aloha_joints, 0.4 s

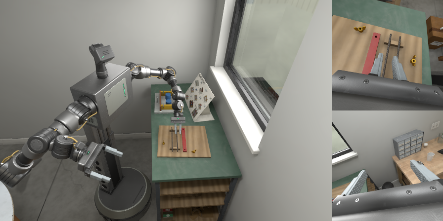R joints -27 79 74 133 -65 -5 -65, 461 -474 556, 93 21 -31, 21 -98 -1, 110. L joints 48 61 -80 110 -31 -6 -125, 462 239 103, 28 -62 -73, -91 -42 0, 24. Torso joints 928. Base. Camera 853 -840 1229, -32 71 -62, 91 42 0
[0.832, 1.061, -1.391, 1.918, -0.536, -0.098, -2.178, 0.21, -0.480, 1.377, 1.295, 2.329, -1.130, -0.083, -1.131, 1.00, 0.928, 0.000, 0.000, 0.000]

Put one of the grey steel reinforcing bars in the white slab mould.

[0.751, 0.955, -1.416, 1.770, -0.453, -0.093, -2.275, 0.21, -0.480, 1.375, 1.296, 2.328, -1.131, -0.082, -1.132, 1.00, 0.928, 0.000, 0.000, 0.000]
